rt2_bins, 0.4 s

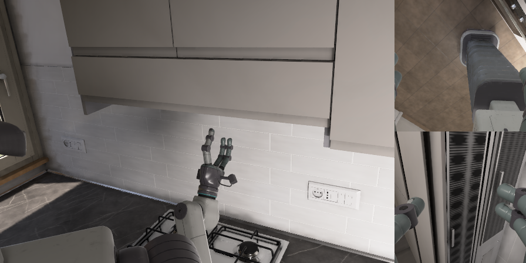R 497 -504 1453, 45 -41 79, 49 -63 -60, 78, tips 0 -48 146, 12 47 147, -12 47 147. L 406 259 1519, 0 0 -100, 0 -100 0, 126, tips 0 75 145, 12 -74 147, -12 -74 147. Camera -446 -208 1864, 91 -22 -36, -26 -96 -7

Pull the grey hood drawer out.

0 150 152 168 125 109 136 95 128 128 128 128 128 128 128 128 128 128 128 128 128 128 128 0 128 128 128 128 128 128 128 128 128
